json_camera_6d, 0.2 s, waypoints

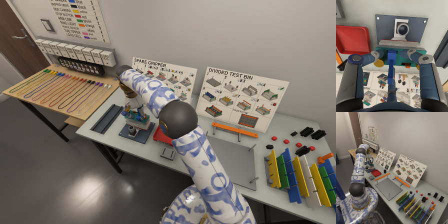R -158 18 724, 4 67 75, -69 -52 50, 47, tips 0 -30 146, 26 15 146, -30 17 146. Base. Camera 1477, 0 -67 -75
{"arm": {"position": [-0.158, 0.018, 0.724], "rotation": [-0.724, 0.534, -0.437, -0.689, -0.522, 0.504], "gripper": 0.047, "thumb": [0.000, -0.030, 0.146], "index": [0.026, 0.015, 0.146], "middle": [-0.030, 0.017, 0.146]}, "base": [0.000, 0.000, 0.000]}

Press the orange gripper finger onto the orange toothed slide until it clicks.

{"arm": {"position": [-0.157, 0.015, 0.721], "rotation": [-0.724, 0.534, -0.436, -0.689, -0.522, 0.504], "gripper": 0.045, "thumb": [0.000, -0.030, 0.146], "index": [0.026, 0.016, 0.146], "middle": [-0.027, 0.015, 0.146]}, "base": [0.000, 0.000, 0.000]}
